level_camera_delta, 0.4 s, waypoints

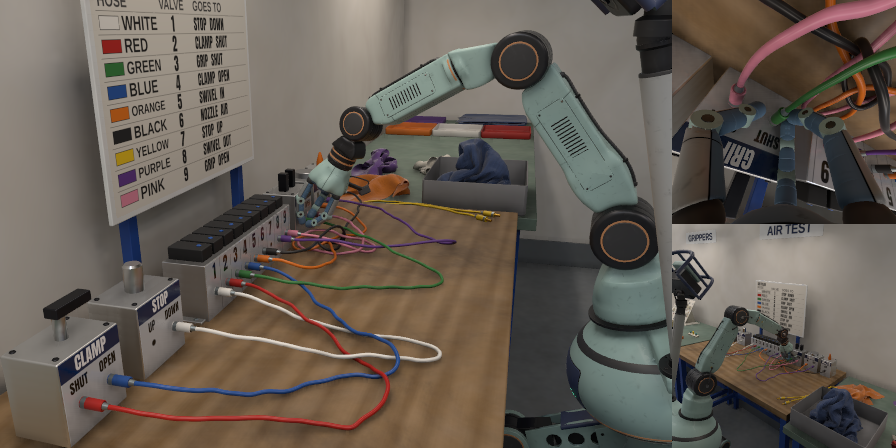R -69 408 1327, -48 87 12, -24 0 -97, 20, tips 0 -32 145, 10 7 147, -6 9 149. Base. Camera 461, 0 30 95, 100 1 0

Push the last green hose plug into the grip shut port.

R496500501500500500507t500501500i502494498m483496501 B500500500
